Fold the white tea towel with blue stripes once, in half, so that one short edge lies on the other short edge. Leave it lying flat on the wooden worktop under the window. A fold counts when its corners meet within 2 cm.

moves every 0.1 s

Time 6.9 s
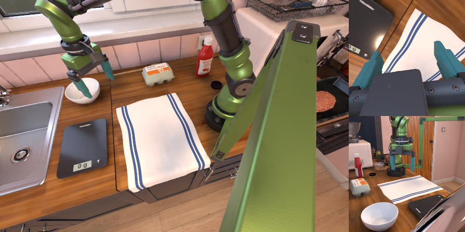C555 R437587343500600500548500588094e514515343

hold
R506502499
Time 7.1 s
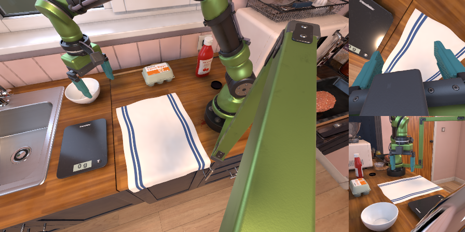C555 R437587343500600500548500588094e514515343

R514504498500500500487
R523510496500498500500
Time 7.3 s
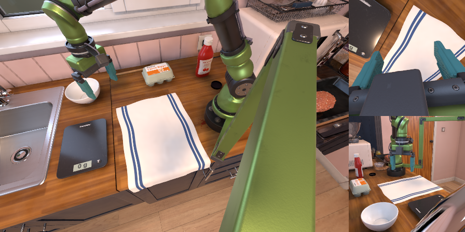C555 R441589343500600500547500588094e516513343

R532516495500494500471
R535524495500490500500
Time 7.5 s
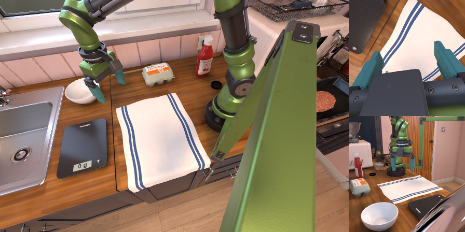C555 R449593341500600500542500591094e521511343

R533530496500486500460
R528536496500484500462
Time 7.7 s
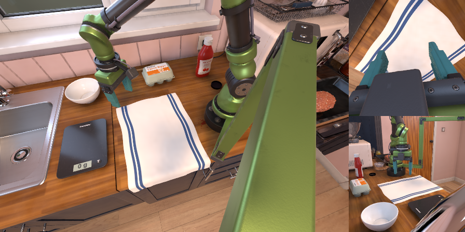C555 R456600340499600500531500595069e525509343

R522539497500483499474
R516542498500484499500
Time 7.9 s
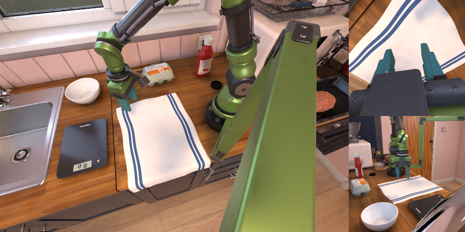C555 R460609340500600500519500598050e525509343

R512546498500487500500
R509546498500491500500
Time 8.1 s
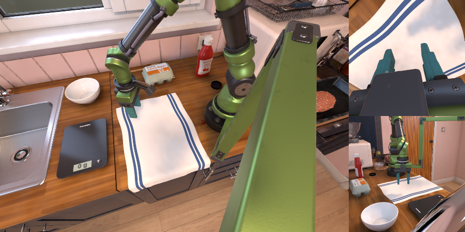C555 R463620339500600500510500600050e522510344

R505542500
R502534500500499500500
